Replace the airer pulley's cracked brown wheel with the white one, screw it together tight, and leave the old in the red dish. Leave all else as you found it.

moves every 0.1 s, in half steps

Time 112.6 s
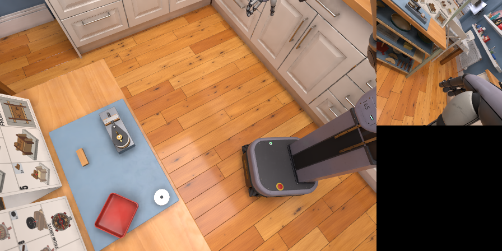C568 R582653436500600500400500494081t513490603i518589604m503589605r489590602e618569379

R502498498
R500500496
R495504493498500500500
R486512485496500500500e503500508
R475522475492502503500e506500513
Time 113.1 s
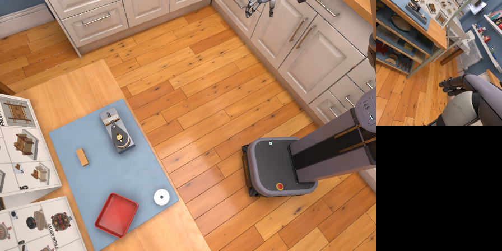C568 R581655435500600499400500494081t513490603i518589604m503589605r489590602e618569379

R463532462488502503500e508500519
R452540447487502506500e508502521
R442544432483502506500e511502527
R430542413481502508500e514502531
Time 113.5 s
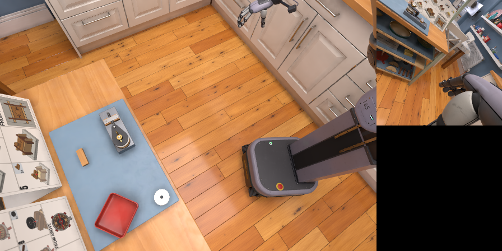C568 R572661426497599490400497496081t513490603i518589604m503589605r489590602e619569382

R420536396477502509500e516502534
R409526378473502511500e518502536
R404512366475502513500e521506540
R399500371488500517500e521510544
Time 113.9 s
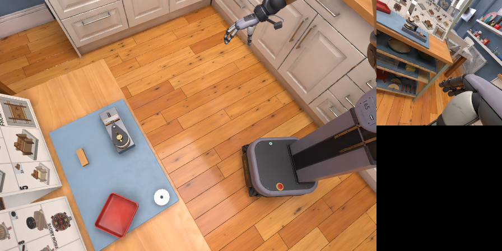C568 R559666409492597478400491497081t513490603i518589604m503589605r489590602e622570388

R396490385508496519500e520514548
R402478399522494518500e518520552
R414464403527492511500e518524554
R435446405527488505500e520526554
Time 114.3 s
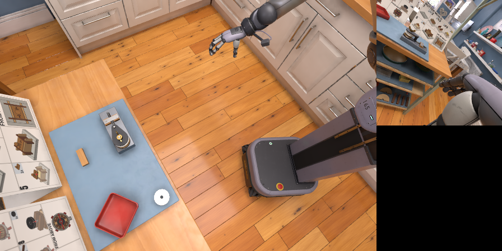C568 R540663389484598487402483493081t513490603i518589604m503589605r489590602e625572396

R457428404524484497500e522526552
R479410406521478492500e524526550
R503396407517472486500e526528547
R524384415512466484500e528528547
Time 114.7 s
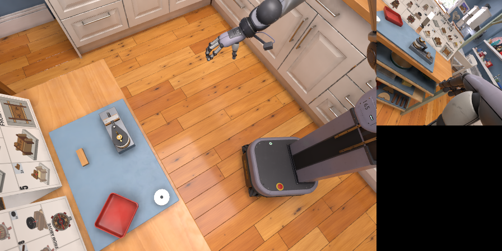C568 R537648374489599497403489479081t513490603i518589604m503590605r489590602e628577404

R544376425508460485500e527528545
R559372437506454485500e527526541
R571376450505450487500e524526537
R576382463503448490500e524526533
